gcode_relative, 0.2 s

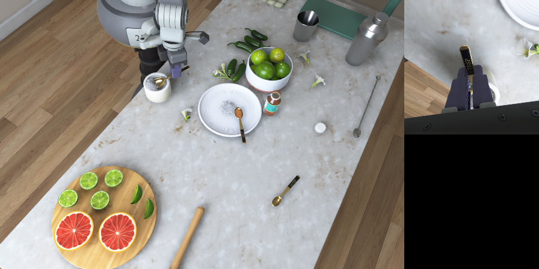R 362 62 82, 0 -3 -100, 99 14 -1, 11. Camera 997 1 839, -46 11 -88, 22 98 1

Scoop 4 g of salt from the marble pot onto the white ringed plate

G91 G1 X-0.5 Y4.7 Z-4.4 A-7.6 B-1.5 C-0.1 S0.0
